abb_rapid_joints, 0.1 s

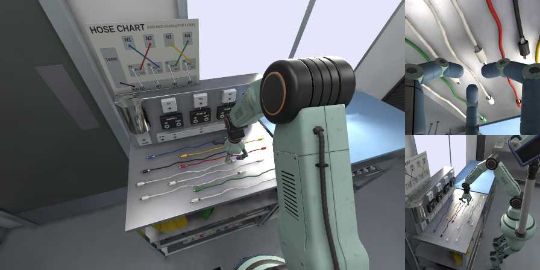R joints 7 30 108 -9 36 57, 461 -83 60, 0 -11 -99, 56 -82 9, 28, tips 0 -22 133, 19 11 132, -19 11 132. Torso joints 291. Base. Head -15 45. Camera 50 189 696, 68 -18 -71, -26 -97 0
MoveAbsJ [6.8,29.6,107.7,-9.1,35.7,56.6], vmax, fine, tool0;
g_MoveTo 28.0;
Set_thumb [0.0,-22.2,132.8];
Set_index [19.3,10.7,132.4];
Set_middle [-19.1,10.5,132.2];
Set_torso [291.3];
Set_base [0.0,0.0,0.0];
Set_head [-15.0,44.9];

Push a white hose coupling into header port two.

MoveAbsJ [5.8,30.9,107.1,-9.5,35.2,59.0], vmax, fine, tool0;
g_MoveTo 27.2;
Set_thumb [0.0,-22.1,132.7];
Set_index [18.3,10.7,132.4];
Set_middle [-18.1,10.5,132.2];
Set_head [-15.1,44.9];
